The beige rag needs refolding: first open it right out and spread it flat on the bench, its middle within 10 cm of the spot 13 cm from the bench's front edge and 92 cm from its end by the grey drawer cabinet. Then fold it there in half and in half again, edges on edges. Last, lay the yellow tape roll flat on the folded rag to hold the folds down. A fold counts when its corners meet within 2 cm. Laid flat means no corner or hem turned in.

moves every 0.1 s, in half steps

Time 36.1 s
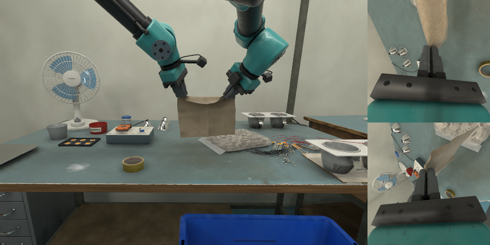C513 R541517419462571560542571443003 L500517420531586540467549420002

hold
hold
hold
hold
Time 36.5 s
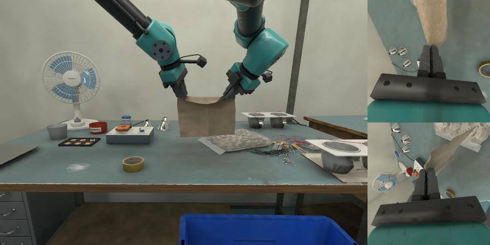C513 R541517419462571560542571443003 L500517420531586540467549420002

hold
hold
hold
hold
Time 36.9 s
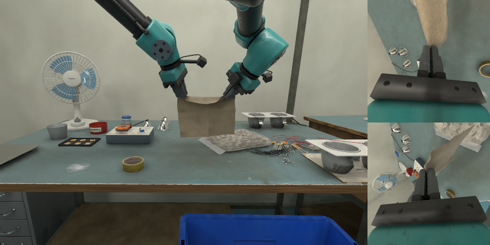C513 R541517419462571560542571443003 L500517420531586540467549420002

hold
hold
hold
hold
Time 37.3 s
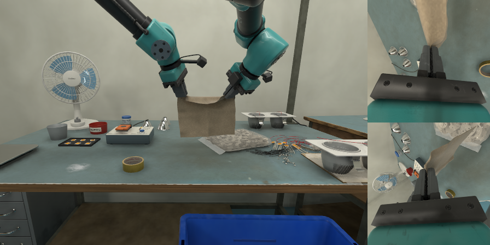C513 R541517419462571560542571443003 L500517420531586540467549420002

hold
hold
R500502500 L500502500
R500504498 L500506498
R500508498 L498510498
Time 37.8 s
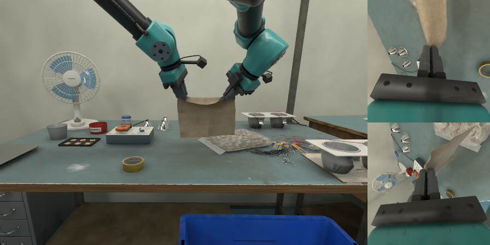C513 R541518419462571559542571443003 L500518420531586540467549420002

R500512498 L498514498
R501518496498498500500 L499518496500500502500
R502522492 L502522492
R502526490498498498500 L500526488
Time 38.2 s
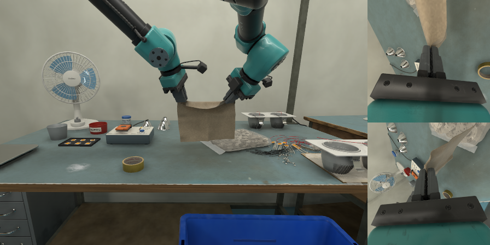C513 R541522418462571558543570443003 L500522419530587540466549420002

R500526488498498498500 L500528488
R501526486496498499500 L499526485502500500500
R501526484496498499500 L499526484
R500524480498498500500 L500524480
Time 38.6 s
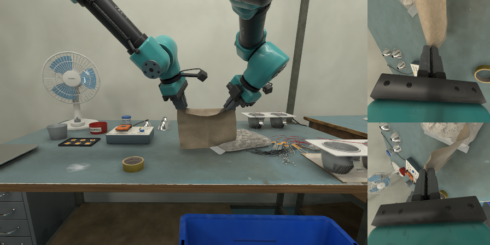C513 R541528415461573556545568442003 L500528415530586541466549420002

R501522476498498500500 L500524478500500502500
R501520476498498500500 L500522478
R501522476498498498500 L500522478
R501520476498498498500 L498520477500498500500
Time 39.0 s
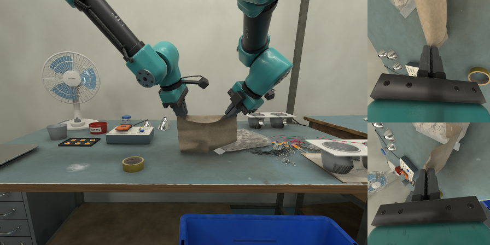C513 R541533409461574555547567443003 L500533410529587541466549420002

R499520473496498499500 L499518475
R499518473496498499500 L499518473502500500500
R499518473498498500500 L499518473
R501518474498498500500 L499518473
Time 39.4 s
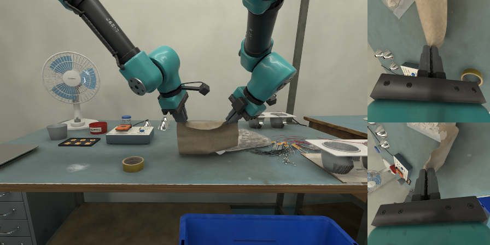C513 R541536404461575553548566442003 L500536405528586542466550420002

R501518474498498500500 L499518473500500502500
R499518473498498500500 L499518475
R499520473498498500500 L499518475
R501518476498498500500 L501518476
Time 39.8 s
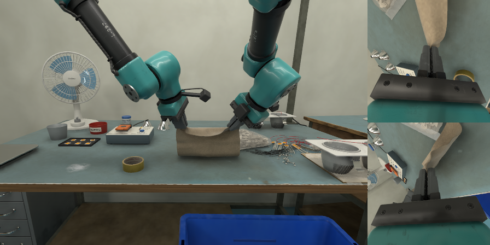C513 R541541398460576551549565442003 L500541399527587542465549420002

R501518476498498498500 L501518474
R501520474498498498500 L499520475
R501520474496496499500 L499520475502500502500
R501520476 L501520476
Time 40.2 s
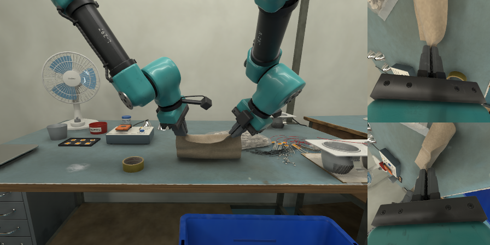C513 R541545392460577549551564442003 L500545393527587542465550421002

R499520475498498500500 L501520476
R499520475498498498500 L499522475500498500500
R501520476496498497500 L499522475
R501520476496498499500 L500520478
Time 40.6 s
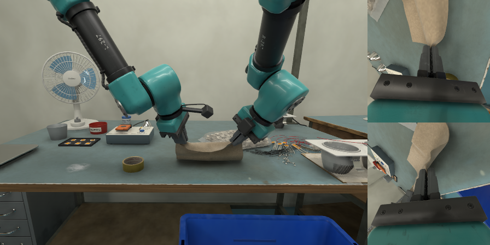C513 R541550387460578547553562442003 L500550388526587543466550420002

R501520476498498500500 L500520478502500502500
R501522476498498500500 L499522475
R500522478498496500500 L499522475
R498522477 L498522477
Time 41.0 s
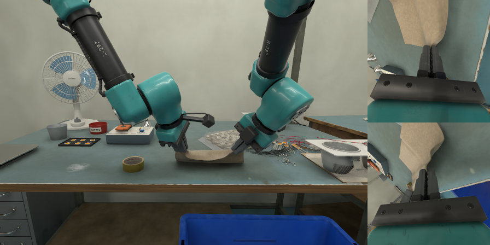C513 R541555382459579545554561442003 L500554383525587543465550421002

R498524477496498497500 L500524478
R500522478496498497500 L500524480
R500524478 L500524480500500502500
R502522480498498500500 L500520482
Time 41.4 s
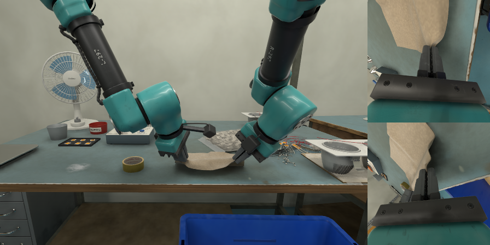C513 R541560377459580544555560442003 L500560378525587543464549421002

R499518484 L499518484
R498514487498498500500 L498516487502498500500
R500512490 L500514490
R501510494 L499508494
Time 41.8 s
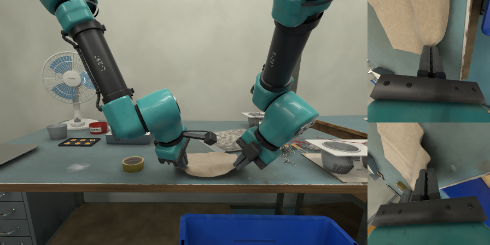C513 R541563374459581542556559442003 L500563375524587544465550421002

R501504496 L501504496
L500502498
R500500500
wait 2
R500500498 L500500500
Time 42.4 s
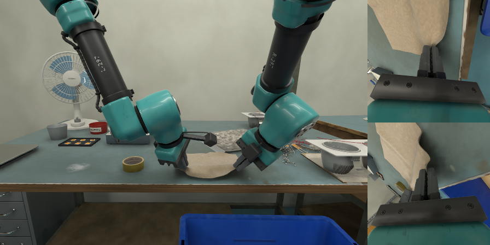C513 R541563374459581542556559442003 L500563375524587544465550421002

R501502496 L501502496
R501504494 L500506492
R500506492 L500508492
R500508490 L500508490
